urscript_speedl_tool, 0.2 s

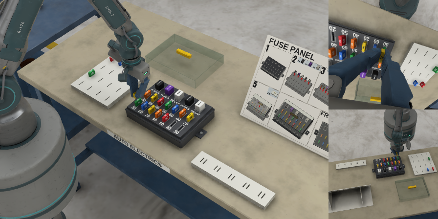R -190 1103 1218, -3 100 2, -76 -4 65, 8. Base. Camera 1221, -6 70 71, 100 8 0

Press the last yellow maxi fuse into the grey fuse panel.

speedl(in_tool([-0.012, -0.234, -0.007, -0.03, 0.00, 0.00]), a=5)
rq_move(255)
set_base([0.000, 0.000, 0.00])
